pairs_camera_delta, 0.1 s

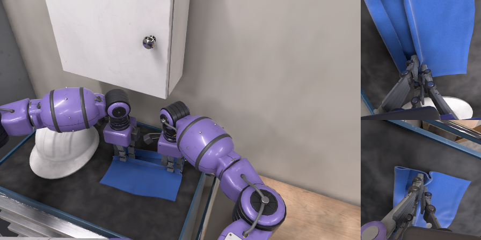R -33 163 929, -7 71 70, -21 67 -71, 2. L -203 128 947, -7 71 70, -22 67 -71, 2. Camera 1740, 8 -74 -67

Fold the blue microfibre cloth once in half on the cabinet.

R: position x=+1 y=-7 z=-9 rotation rx=+1.0 ry=+0.2 rz=-0.2 grip=+3 | L: position x=+1 y=-7 z=-9 rotation rx=+0.9 ry=+0.0 rz=+0.1 grip=+3
